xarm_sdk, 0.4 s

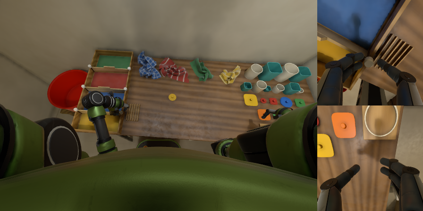R 259 -610 127, 0 0 -100, -100 -2 0, 45, tips 0 -32 146, 12 30 147, -12 30 147. L 342 236 80, 0 3 -100, 35 -93 -3, 30, tips 0 24 145, 12 -22 146, -12 -24 146. Base. Head 0 69. Camera 87 -1 836, 36 0 -93, 0 -100 0
right.set_servo_cartesian([258.8, -610.3, 126.6, -179.9, 0.1, -89.0])
right.set_gripper_position(302)
right.move_thumb(0.0, -31.6, 145.6)
right.move_index(11.5, 30.2, 146.8)
right.move_middle(-11.5, 30.2, 146.8)
left.set_servo_cartesian([342.1, 236.1, 79.5, -178.4, -0.3, 20.7])
left.set_gripper_position(204)
left.move_thumb(0.0, 24.3, 145.5)
left.move_index(11.5, -22.4, 146.3)
left.move_middle(-11.5, -23.7, 146.0)
base.move(0.0, 0.0, 0.0)
head.move(0.0, 68.8)

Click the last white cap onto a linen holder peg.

right.set_servo_cartesian([258.7, -610.2, 126.5, -179.9, 0.2, -89.0])
right.set_gripper_position(304)
right.move_thumb(0.0, -31.9, 145.6)
right.move_index(11.5, 30.0, 146.7)
right.move_middle(-11.5, 30.0, 146.7)
left.set_servo_cartesian([340.4, 236.8, 85.0, -179.0, -0.6, 20.7])
left.set_gripper_position(206)
left.move_thumb(0.0, 24.9, 145.4)
left.move_index(11.5, -23.0, 146.3)
left.move_middle(-11.5, -23.4, 147.0)
base.move(0.1, 0.0, 0.0)
head.move(0.0, 68.7)
